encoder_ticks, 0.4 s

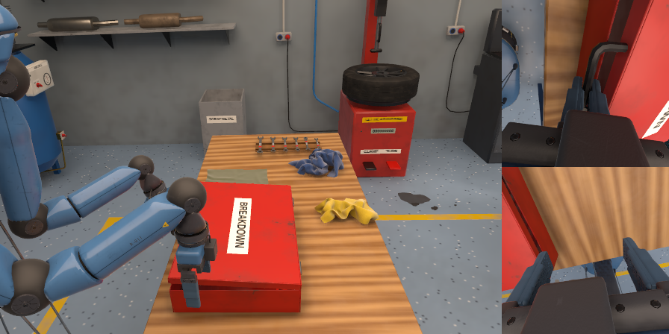R joints -30 30 84 0 -115 30, 528 49 229, 0 0 -100, 0 -100 0, 94. L joints 45 -12 116 14 -88 50, 356 420 115, 36 2 -93, 93 7 36, 10. Torso joints 832. Base. Camera 737 -565 834, -12 88 -45, 99 11 -4
1702,2395,3008,2048,741,2394,94,2565,1910,3367,2207,1052,2620,10,832,0,0,2048

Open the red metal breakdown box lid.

1703,2393,3011,2048,741,2393,94,2569,1919,3461,2235,989,2648,8,832,0,0,2048
